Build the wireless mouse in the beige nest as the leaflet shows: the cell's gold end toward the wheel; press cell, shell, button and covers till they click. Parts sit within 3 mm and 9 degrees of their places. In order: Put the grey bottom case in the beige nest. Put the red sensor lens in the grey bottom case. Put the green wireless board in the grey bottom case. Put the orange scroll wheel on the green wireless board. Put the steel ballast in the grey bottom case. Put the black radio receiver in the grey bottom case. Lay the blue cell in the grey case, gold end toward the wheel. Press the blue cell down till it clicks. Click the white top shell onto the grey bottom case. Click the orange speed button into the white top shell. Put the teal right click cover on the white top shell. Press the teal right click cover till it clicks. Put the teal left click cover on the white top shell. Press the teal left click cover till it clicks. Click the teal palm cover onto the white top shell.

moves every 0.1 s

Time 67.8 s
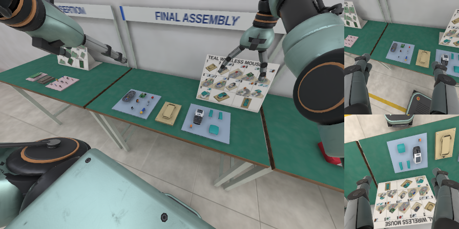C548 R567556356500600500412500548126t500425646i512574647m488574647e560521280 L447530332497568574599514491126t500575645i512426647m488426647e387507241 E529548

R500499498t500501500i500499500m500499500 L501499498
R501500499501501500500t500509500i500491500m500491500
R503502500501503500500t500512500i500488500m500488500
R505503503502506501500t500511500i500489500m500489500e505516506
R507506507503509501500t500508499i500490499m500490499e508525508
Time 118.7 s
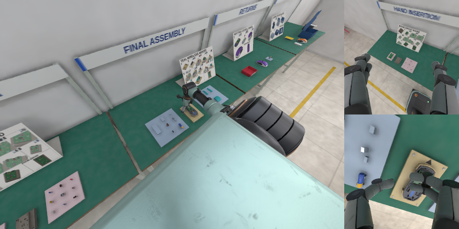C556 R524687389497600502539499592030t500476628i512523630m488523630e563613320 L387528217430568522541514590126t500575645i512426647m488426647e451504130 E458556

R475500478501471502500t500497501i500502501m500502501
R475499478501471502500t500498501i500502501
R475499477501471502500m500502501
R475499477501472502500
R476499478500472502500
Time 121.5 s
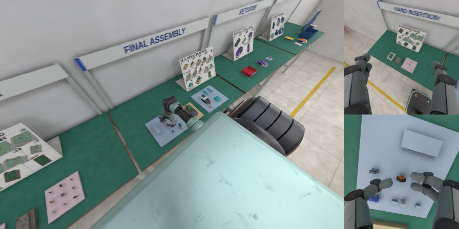C556 R490693360489599491418496557034t500474629i512525631m488525630e545625303 L387528217430568522541514590126t500575645i512426647m488426647e451504130 E458556

R501504500
R501509500
R500512499
R500511499
R501509499
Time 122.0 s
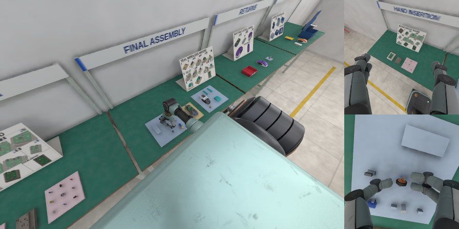C556 R490698360489599491418496557034t500474629i512525631m488525630e544625302 L387528217430568522541514590126t500575645i512426647m488426647e451504130 E458556

R501506500501501500500
R500503500
hold
hold
Rt500505500i500496500m500496500
Rt500506500i500489500m500489500
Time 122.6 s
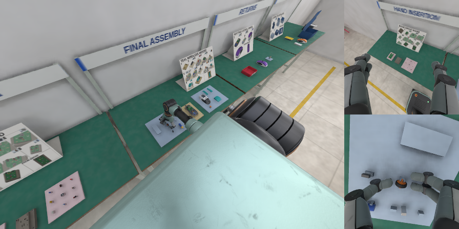C556 R490700360489599492419496558033t500475629i512524631m488524630e543625302 L387528217430568522541514590126t500575645i512426647m488426647e451504130 E458556

R501500499
Rt500503500i500495500m500495500
Rt500502500i500497500m500497500
Rt500499500m500501500
Ri500498499m500498499
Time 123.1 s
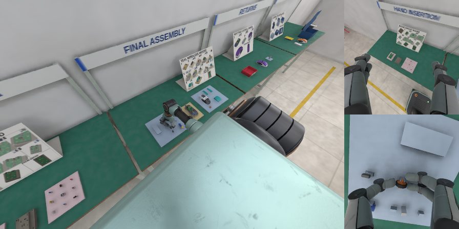C556 R490700360489599492419496558019t500480629i512515631m488517631e543625302 L387528217430568522541514590126t500575645i512426647m488426647e451504130 E458556

Rt500500499i500497499m500497499
Rt500500499i500498499
Rt500503499i500497499m500495499
Rt500502500i500498500m500496499
hold
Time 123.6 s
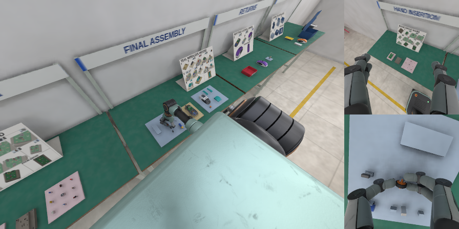C556 R490700360489599492419496558016t500480629i512512630m488516631e543625302 L387528217430568522541514590126t500575645i512426647m488426647e452504130 E458556

Rt500501500
R501497499
R501490499
R502481500
R507473505t500502499i500499500m500495499
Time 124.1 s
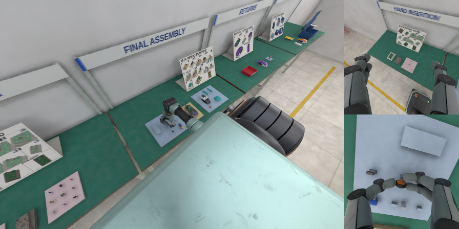C556 R490694360489599492419496558016t500480629i512511630m488515631e545625302 L387528217430568522541514590126t500575645i512426647m488426647e452504130 E458556

R513470511500499500500
R524476521m500496499
R535487530
R541495536
R543498538499499500500
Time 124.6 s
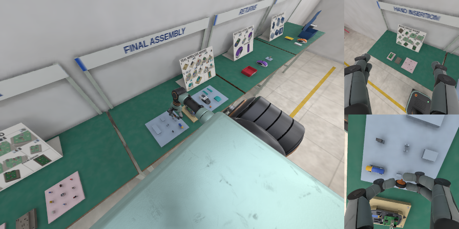C556 R504686372489599492418496557015t500480629i512510630m488515631e556620312 L387528217430568522541514590126t500575645i512426647m488426647e451504130 E458556

R542499536
R542499536500499500500
R541499536
R541499535501499500500
R537500531
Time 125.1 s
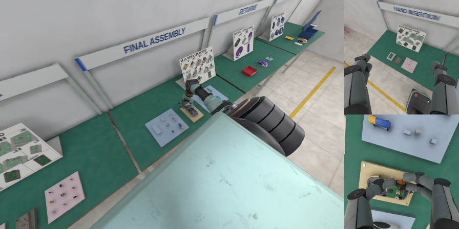C556 R528687393489599491417496556015t500480629i512510630m488515631e561610325 L387528217430568522541514590126t500575645i512426647m488426647e451504130 E458556

R531501526
R520503517t500503499i500499500m500496498
R510505509m500495498
R504504503
hold
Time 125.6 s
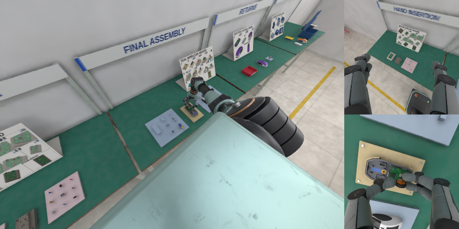C556 R536689400489599491417496556015t500480629i512509630m488515631e557605332 L387528217430568522541514590126t500575645i512426647m488426647e451504130 E458556

hold
Rm500496498
Rt500502499
hold
Ri500501500
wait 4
R500498498i500499500
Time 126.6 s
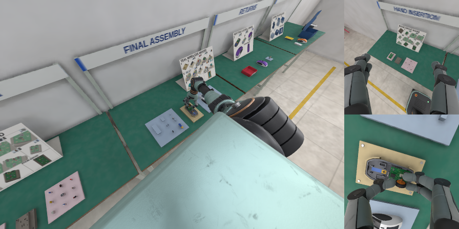C556 R536689400489599491417496556015t500480629i512510630m488515631e557605331 L387528217430568522541514590126t500575645i512426647m488426647e451504130 E458556

Rt500503499
hold
hold
Rt500502499
Ri500501500
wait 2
R500503500
R499507500500499501500
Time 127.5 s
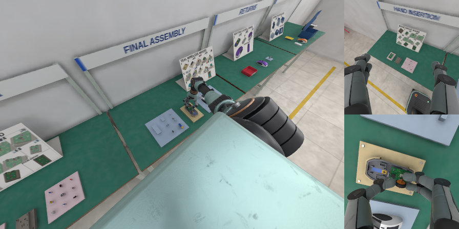C556 R536689400489599491417496556015t500480630i512510630m488515631e557605332 L387528217430568522541514590126t500575645i512426647m488426647e451504130 E458556

R499508499i500499500
R499507499t500503499
R500506499
R500505499
Rt500502499
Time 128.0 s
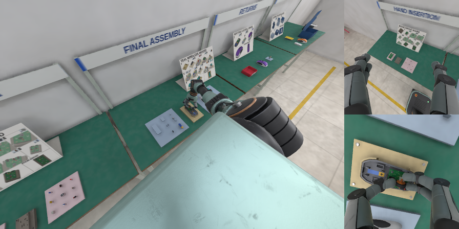C556 R535693400488599491417495555015t500480629i512509630m488515631e553605333 L387528217430568522541514590126t500575645i512426647m488426647e451504130 E458556

Ri500501500
hold
hold
hold
Rt500501500m500498499
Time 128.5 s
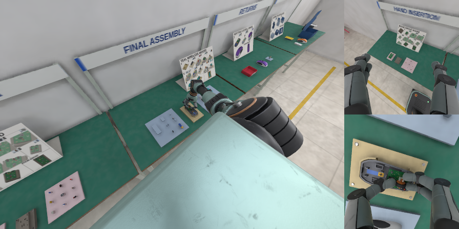C556 R535693400488599491417495555015t500480630i512510630m488515631e553605333 L387528217430568522541514590126t500575645i512426647m488426647e451504130 E458556

Rt500501500m500499500
Rt500498500i500501500m500502500
Rt500497500i500503500m500503500
Rt500496500i500505500m500504500
Rt500494499i500510500m500507499
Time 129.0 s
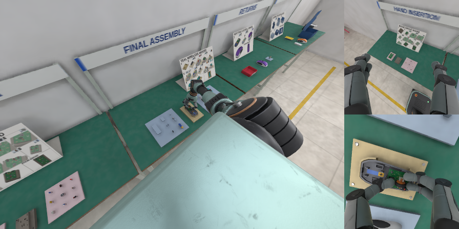C556 R535693400488599491417495555021t500477630i512512630m488517632e553605333 L387528217430568522541514590126t500575645i512426647m488426647e451504130 E458556

Rt500498499i500509500m500505499
Rt500501500
hold
Ri500502501
hold
hold
